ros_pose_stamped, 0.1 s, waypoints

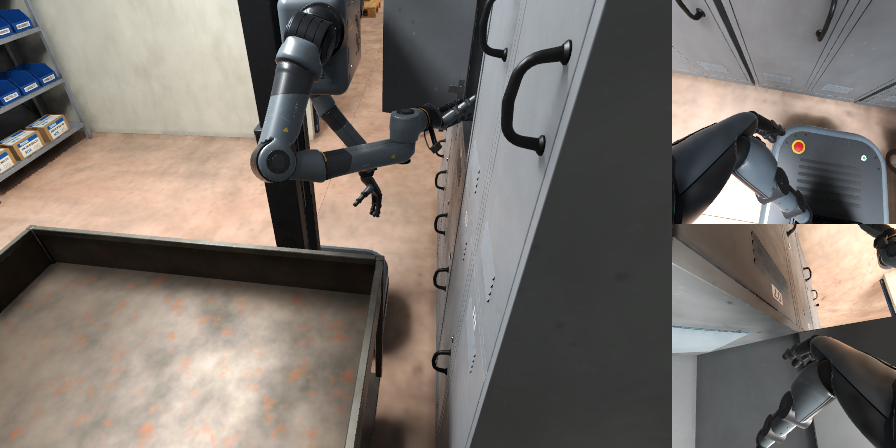R 449 -69 1037, 84 39 37, -8 77 -64, 96, tips 17 -13 122, 29 106 123, 6 107 125, -18 107 121. L 129 178 487, -32 -65 -69, -65 -38 65, 96, tips 17 13 122, 29 -106 123, 6 -107 125, -18 -107 121. Camera 328 -1198 1501, -18 77 -62, 98 19 -6
right_pose: {position: {x: 0.4492, y: -0.0693, z: 1.0373}, orientation: {x: -0.314, y: 0.466, z: -0.132, w: 0.816}}
right_gripper: {position: 0.0960}
right_thumb: {thumb_x: 0.0169, thumb_y: -0.0126, thumb_z: 0.1220}
right_index: {index_x: 0.0291, index_y: 0.1060, index_z: 0.1235}
right_middle: {middle_x: 0.0056, middle_y: 0.1069, middle_z: 0.1246}
right_ring: {ring_x: -0.0180, ring_y: 0.1068, ring_z: 0.1211}
left_pose: {position: {x: 0.1287, y: 0.1776, z: 0.4874}, orientation: {x: 0.831, y: -0.395, z: -0.004, w: 0.392}}
left_gripper: {position: 0.0960}
left_thumb: {thumb_x: 0.0171, thumb_y: 0.0126, thumb_z: 0.1220}
left_index: {index_x: 0.0291, index_y: -0.1062, index_z: 0.1234}
left_middle: {middle_x: 0.0056, middle_y: -0.1070, middle_z: 0.1246}
left_ring: {ring_x: -0.0180, ring_y: -0.1070, ring_z: 0.1210}

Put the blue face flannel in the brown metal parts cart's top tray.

right_pose: {position: {x: 0.4677, y: -0.0746, z: 1.0321}, orientation: {x: -0.227, y: 0.546, z: -0.117, w: 0.798}}
left_pose: {position: {x: 0.1287, y: 0.1776, z: 0.4874}, orientation: {x: 0.830, y: -0.395, z: -0.004, w: 0.393}}
